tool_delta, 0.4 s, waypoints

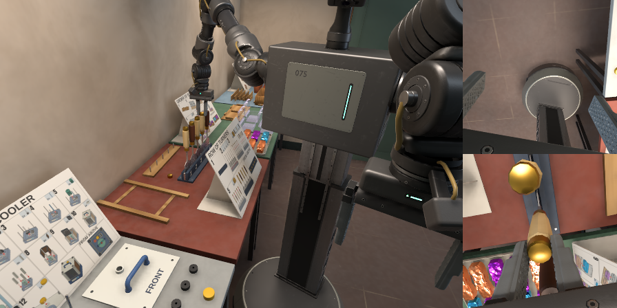R -132 481 1329, 0 100 0, -97 0 23, 24. L 215 282 260, 0 100 0, -83 0 56, 110. Camera 747, 2 47 88, 100 -3 0

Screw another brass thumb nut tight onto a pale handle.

R500500500500500607476 L500500500
